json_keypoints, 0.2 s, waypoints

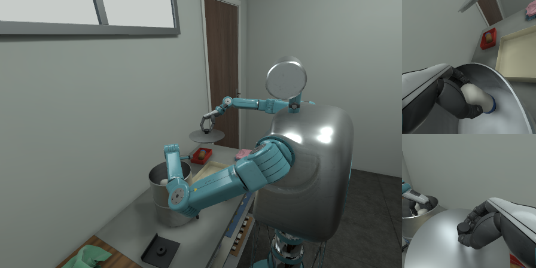R 570 -177 370, -16 58 -80, 92 37 9, 22, tips 15 27 124, 21 67 125, 4 60 125. L 568 126 231, 0 0 -100, -80 59 0, 46, tips 15 -16 124, 21 -77 126, 4 -76 125. Base. Camera -113 722 851, 58 -71 -41, -80 -60 -9
{"right": {"points": [588.6, -246.9, 466.3, 550.7, -185.2, 368.5, 589.1, -169.7, 372.2], "thumb": [15.1, 27.2, 124.2], "index": [21.0, 67.2, 125.3], "middle": [4.1, 60.3, 125.0]}, "left": {"points": [567.9, 126.2, 350.8, 541.4, 145.4, 230.8, 594.1, 106.5, 230.8], "thumb": [15.4, -15.6, 124.3], "index": [20.6, -76.7, 125.6], "middle": [3.6, -75.5, 125.2]}, "base": [0.0, 0.0, 0.000]}

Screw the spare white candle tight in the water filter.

{"right": {"points": [588.4, -247.0, 467.2, 557.2, -182.5, 370.0, 582.2, -172.4, 372.4], "thumb": [15.8, 36.5, 122.5], "index": [20.6, 62.1, 124.3], "middle": [4.1, 57.1, 123.8]}, "left": {"points": [568.2, 126.7, 350.8, 539.9, 147.0, 230.8, 596.2, 106.1, 230.8], "thumb": [15.2, -14.1, 124.2], "index": [20.6, -79.2, 125.6], "middle": [4.6, -77.4, 125.2]}, "base": [0.0, 0.1, 0.000]}
